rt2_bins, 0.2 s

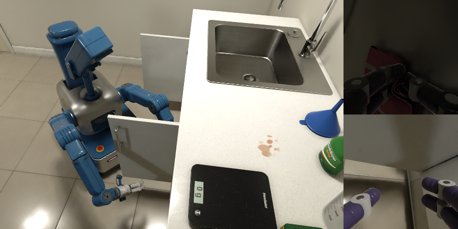R 597 -52 326, -7 78 -62, 60 53 60, 50, tips 0 -34 146, 12 33 146, -12 33 147. L 685 404 197, 46 63 -62, -2 -69 -72, 0, tips 0 7 145, 12 -3 147, -12 -6 147. Camera 1103 -272 1526, -50 43 -75, 62 78 4

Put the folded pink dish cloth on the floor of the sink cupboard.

0 128 128 128 128 128 128 154 128 128 128 128 128 128 128 128 128 128 128 128 128 128 128 255 128 133 132 128 123 131 128 124 130
